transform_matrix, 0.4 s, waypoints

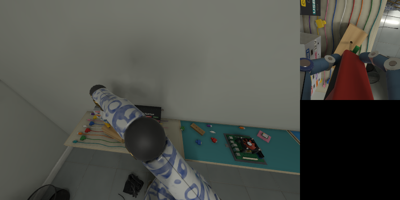R 232 540 207, 3 2 -100, -100 4 -3, 40, tips 0 -26 144, 25 13 145, -27 12 145. Base. Head 25 45. Camera 14 186 753, 64 30 -71, 42 -91 0
matrix: -0.035 -0.999 0.029 0.232 -0.999 0.036 0.015 0.540 -0.016 -0.029 -0.999 0.207; gripper: 0.040; thumb: 0.000 -0.026 0.144; index: 0.025 0.013 0.145; middle: -0.027 0.012 0.145
base: 0.000 0.000 0.000
head: 0.438 0.787

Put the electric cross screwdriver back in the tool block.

matrix: -0.036 -0.999 0.029 0.232 -0.999 0.036 0.016 0.540 -0.017 -0.029 -0.999 0.187; gripper: 0.025; thumb: 0.000 0.001 0.130; index: -0.010 -0.006 0.121; middle: 0.009 -0.006 0.122
base: 0.000 -0.001 0.000
